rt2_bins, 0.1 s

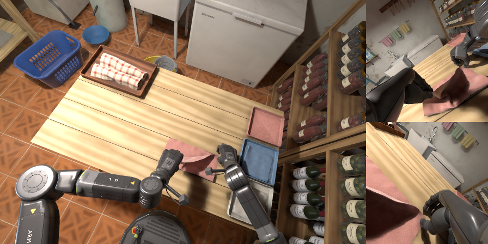R 634 -101 19, 12 3 -99, 96 26 12, 22, tips 15 29 124, 21 65 125, 4 66 125, -12 66 122, -27 68 109. L 514 78 124, 26 -12 -96, -96 6 -26, 0, tips 15 -41 126, 22 -49 125, 4 -48 126, -13 -47 122, -27 -49 110. Base. Camera 376 81 858, 39 5 -92, 35 -93 9

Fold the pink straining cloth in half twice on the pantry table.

0 128 128 128 128 128 128 197 128 128 128 128 128 128 128 128 128 128 128 128 128 128 128 122 126 124 127 121 127 255 128 128 128 128 128 128 128 128 128 128 128 128 128 128 128 128 128 128
